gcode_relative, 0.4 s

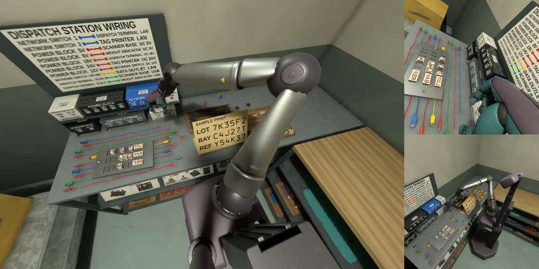R 510 181 296, 4 -1 -100, 52 85 1, 25, tips 15 19 124, 15 74 125, 6 43 74, -10 40 66, -21 39 59. Base. Camera 10 131 772, 54 -18 -82, -32 -95 0

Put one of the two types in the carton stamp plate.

G91 G1 X-15.1 Y-123.6 Z1.1 A-0.3 B-0.3 C-10.4 S25.2
